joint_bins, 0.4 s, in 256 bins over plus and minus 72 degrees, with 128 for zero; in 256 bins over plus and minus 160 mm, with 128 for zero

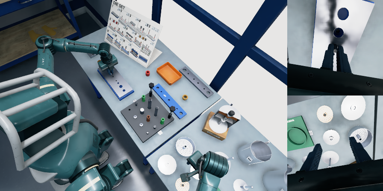R joints 114 75 -94 103 -79 107 -150, 401 -398 1056, 0 0 -100, 0 100 0, 62. L joints 99 70 -104 110 91 -84 -51, 415 341 905, 0 0 -100, 100 -1 0, 9. Torso joints 357. Base. Camera 191 -316 1808, 29 38 -88, 80 -60 1

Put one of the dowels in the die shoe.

128 128 128 128 128 128 128 143 126 128 127 128 127 130 128 0 128 128 128 128
